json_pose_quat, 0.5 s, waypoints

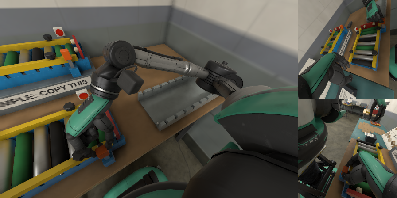R 253 -4 960, -41 0 -91, 1 100 -1, 9, tips 16 30 124, 16 63 126, 7 45 63, -10 43 56, -22 42 50. L 317 388 1065, 0 0 -100, -71 71 0, 24, tips 15 -27 124, 21 -66 125, 4 -66 125, -13 -67 122, -28 -69 110. Base. Head -32 42. Camera 145 -44 1246, 50 -39 -77, -52 -85 9
{"right": {"position": [0.253, -0.004, 0.960], "rotation": [0.212, -0.008, -0.977, 0.004], "gripper": 0.009, "thumb": [0.016, 0.030, 0.124], "index": [0.016, 0.063, 0.126], "middle": [0.007, 0.045, 0.063], "ring": [-0.010, 0.043, 0.056], "little": [-0.022, 0.042, 0.050]}, "left": {"position": [0.317, 0.388, 1.065], "rotation": [0.001, 0.383, -0.924, 0.001], "gripper": 0.024, "thumb": [0.015, -0.027, 0.124], "index": [0.021, -0.066, 0.125], "middle": [0.004, -0.066, 0.125], "ring": [-0.013, -0.067, 0.122], "little": [-0.028, -0.069, 0.110]}, "base": [0.000, 0.000, 0.000], "head": [-0.559, 0.733]}

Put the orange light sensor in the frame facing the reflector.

{"right": {"position": [0.254, -0.004, 0.952], "rotation": [0.212, -0.012, -0.977, 0.003], "gripper": 0.000, "thumb": [0.018, 0.053, 0.116], "index": [0.019, 0.041, 0.118]}, "left": {"index": [0.021, -0.067, 0.126]}}
